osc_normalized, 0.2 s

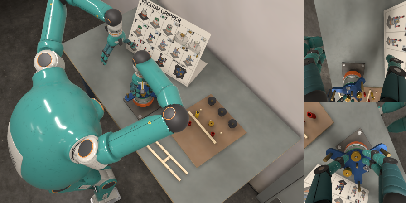R 386 -26 149, 0 0 -100, -89 45 0, 31, tips 0 -24 145, 12 25 146, -12 24 146. L 385 218 163, -1 0 -100, 100 9 -1, 126, tips 0 84 140, 12 -83 141, -12 -83 141. Base. Camera 63 -673 1284, 25 44 -86, 87 -50 0

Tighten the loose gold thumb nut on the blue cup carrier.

[-0.001, -0.001, 0.013, 0.000, 0.000, 0.000, 0.52, 0.000, 0.000, 0.000, 0.000, -0.025, 0.004, 0.000, 0.000, 0.000, 0.000, 0.000, 0.000, 0.000, 0.000, 0.000, -1.00, 0.000, 0.000, 0.000, 0.000, 0.000, 0.000, 0.000, 0.000, 0.000, 0.000, 0.000, 0.000]
